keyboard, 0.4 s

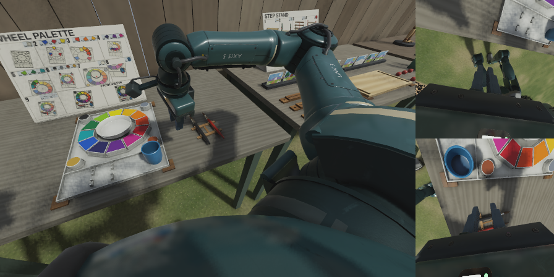R -92 285 347, -14 96 22, -53 -26 80, 26. L -392 253 48, 27 96 11, 88 -29 37, 9. Base. Head -39 46. Camera 385, 0 72 70, 100 0 0

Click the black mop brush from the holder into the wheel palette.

R> d12 f3 w14 k1 q16 l5
